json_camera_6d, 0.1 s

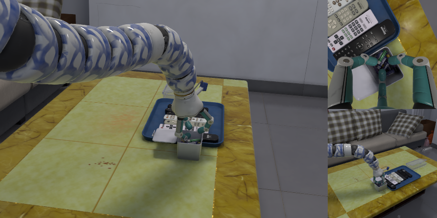R 88 72 1280, 19 77 61, 37 52 -77, 28, tips 0 -20 132, 20 12 134, -19 11 133. Camera 594, 4 -93 -36
{"arm": {"position": [0.088, 0.072, 1.280], "rotation": [0.908, -0.375, 0.187, 0.372, 0.516, -0.772], "gripper": 0.028, "thumb": [0.000, -0.020, 0.132], "index": [0.020, 0.012, 0.134], "middle": [-0.019, 0.011, 0.133]}}

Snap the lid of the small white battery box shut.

{"arm": {"position": [0.088, 0.050, 1.270], "rotation": [0.908, -0.376, 0.186, 0.371, 0.517, -0.771], "gripper": 0.025, "thumb": [0.000, -0.020, 0.132], "index": [0.017, 0.010, 0.133], "middle": [-0.017, 0.011, 0.133]}}
